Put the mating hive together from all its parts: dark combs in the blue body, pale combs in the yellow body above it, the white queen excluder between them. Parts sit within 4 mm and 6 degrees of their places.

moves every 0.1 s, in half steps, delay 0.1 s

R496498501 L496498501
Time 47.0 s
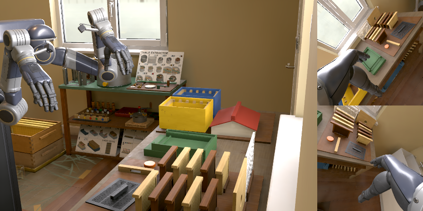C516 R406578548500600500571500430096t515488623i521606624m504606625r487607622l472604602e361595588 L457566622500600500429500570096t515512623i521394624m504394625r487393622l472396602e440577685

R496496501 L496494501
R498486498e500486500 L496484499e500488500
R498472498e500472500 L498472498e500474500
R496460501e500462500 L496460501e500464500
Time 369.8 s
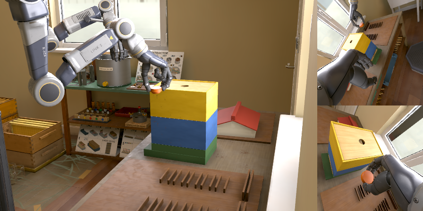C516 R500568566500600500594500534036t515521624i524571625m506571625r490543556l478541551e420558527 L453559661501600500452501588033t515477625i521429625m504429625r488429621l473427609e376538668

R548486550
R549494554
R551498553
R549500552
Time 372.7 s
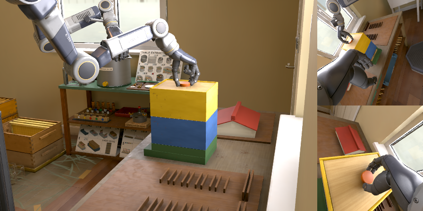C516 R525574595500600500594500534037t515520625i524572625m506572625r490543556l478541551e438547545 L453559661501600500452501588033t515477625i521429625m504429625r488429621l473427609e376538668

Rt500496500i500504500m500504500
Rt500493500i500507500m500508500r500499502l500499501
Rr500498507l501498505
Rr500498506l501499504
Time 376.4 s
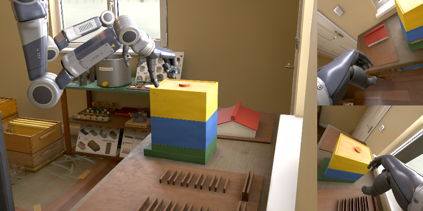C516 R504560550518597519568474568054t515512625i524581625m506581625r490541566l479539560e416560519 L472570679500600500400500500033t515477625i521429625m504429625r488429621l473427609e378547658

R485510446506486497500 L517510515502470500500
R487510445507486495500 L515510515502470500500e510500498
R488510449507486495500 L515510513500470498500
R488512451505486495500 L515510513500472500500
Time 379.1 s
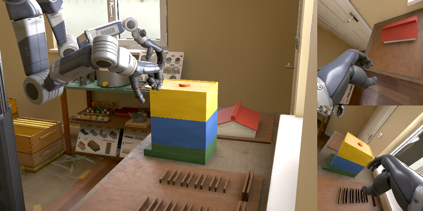C516 R491565527525593528562462568054t515512625i524581625m506581625r490541566l479539560e409560537 L503575689500600500405500470033t515477625i521429625m504429625r488429621l473427609e406548679

B515558431
B516560428
B516561427
B515561427
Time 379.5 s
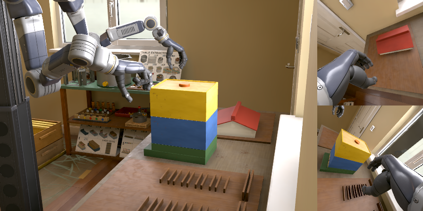C516 R482565530530593522576462553054t515512625i524581625m506581625r490541566l479539560e404560557 L529575685500600500400500491033t515477625i521429625m504429625r488429621l473427609e433548697

B515560429
B514557432
B513554436
B512549441
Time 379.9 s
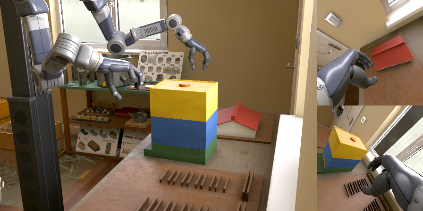C516 R475565536534593515585463536054t515512625i524581625m506581625r490541566l479539560e404560578 L553576677500600500401500513033t515477625i521429625m504429625r488429621l473427609e461548708

B511544447
B509538455
B507531463
B505523472
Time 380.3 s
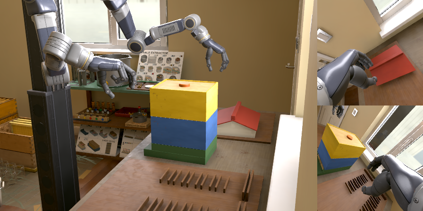C516 R470565540536593509590463522054t515512625i524581625m506581625r490541566l479539560e406560591 L569576667500600500404500528033t515477625i521429625m504429625r488429621l473427609e481548712

B503515482
B501506492
hold
hold
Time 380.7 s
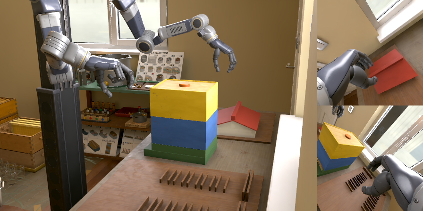C516 R468565541537593507591463518054t515512625i524581625m506581625r490541566l479539560e407560594 L574576664500600500405500532033t515477625i521429625m504429625r488429621l473427609e486548712

hold
hold
hold
Lt500501500i500499500
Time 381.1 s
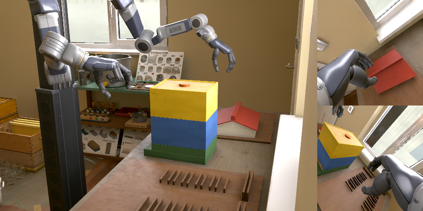C516 R468566540537593508591463518054t515512625i524581625m506581625r490541566l479539560e407560594 L573575663500600500405500532033t515477625i521429625m504429625r488429621l473427609e486548712

Lt500507501i501492502m500496501r500503499
Lt500518502i501480502m501486502r500517489l502510497
Lt500528500i502474500m502474501r502531469l506528483
Lt500528497i502477498m502471499r502527452l506533465
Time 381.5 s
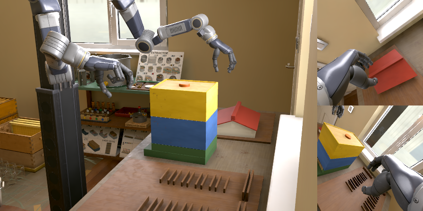C516 R468565541537593508591463518054t515512625i524581625m506581625r490541566l479539560e407560594 L573575664500600500405500532047t515484626i522420627m504424627r488434619l473429609e486548713

Li501485497m502478498r502512459l503522458
Li501491498m501489498r501502479l500506470
Ll501500487
Lr500500498
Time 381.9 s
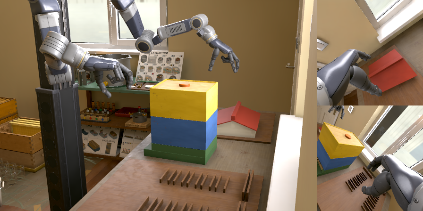C516 R468565541537593508591463518054t515512625i524581625m506581625r490541566l479539560e407560594 L573575664500600500405500532096t515511623i523396625m506394625r490460570l478461564e486548713

Lr500499496l501500496
L500502498t500489501i500509501m500507500
L507514497t500484501i500515501m500512500r500500498
L519528494t500485501i500514501m500512500
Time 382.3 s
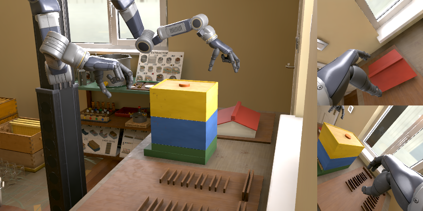C516 R468565541537593508591463518054t515512625i524581625m506581625r490541566l479539560e407560594 L573576663500600500405500532096t515510624i524396625m506395625r490460566l479461560e486548712

L529542494t500488500i500512500m500512500
L533554492t500486500i500512500m500512500
L531558492t500493500i500511500m500512500
L527558495t500494500i500505500m500511500
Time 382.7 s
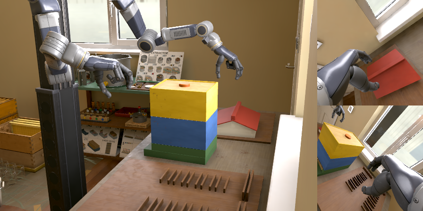C516 R468566541537593508591463518054t515512625i524581625m506581625r490541566l479539560e407560594 L580587662499600500405499532058t515488624i524417626m506413625r490460566l479461559e490547710

L525558493t500497500i500504500m500505500
L523560491m500504500
L519564492t500497500i500503500
L515564493t500499500i500501500e519492484
